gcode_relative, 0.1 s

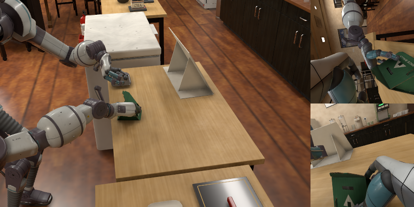R 713 21 803, -8 74 -67, 99 11 0, 48, tips 22 11 153, 22 103 154, 9 56 79. L 696 87 938, 90 -10 -43, 5 99 -13, 22, tips 24 -29 134, 25 -88 135, 9 -54 93. Base. Camera 1062 -1297 1674, -14 84 -52, 99 15 -3

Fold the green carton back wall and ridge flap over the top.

T1 G91 G1 X0.0 Y0.0 Z0.0 A0.0 B0.0 C0.0 S33.3
T2 G91 G1 X-2.6 Y3.4 Z-2.4 A-0.8 B3.6 C-0.7 S22.1
